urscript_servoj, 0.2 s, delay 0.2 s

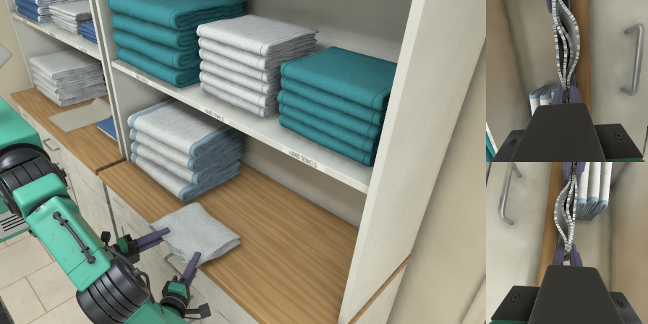R joints 5 72 -70 79 -127 -66 97, 374 -259 20, 86 51 0, 0 0 100, 10. L joints 2 0 -76 59 -101 -69 33, 368 -117 19, 99 -16 0, 0 1 -100, 10. Torso joints 789. Camera -37 -865 810, 58 60 -55, 72 -69 0
servoj([0.0859, 1.2548, -1.2205, 1.3855, -2.2156, -1.1459, 1.6985]) # right
rq_move(223) # right
servoj([0.0333, 0.0078, -1.3244, 1.0356, -1.7570, -1.2083, 0.5717]) # left
rq_move(223) # left
set_torso([0.789])

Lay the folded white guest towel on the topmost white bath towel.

servoj([0.0787, 1.2511, -1.2233, 1.3818, -2.2148, -1.1541, 1.7000]) # right
rq_move(236) # right
servoj([0.0267, 0.0086, -1.3276, 1.0338, -1.7579, -1.2135, 0.5752]) # left
rq_move(239) # left
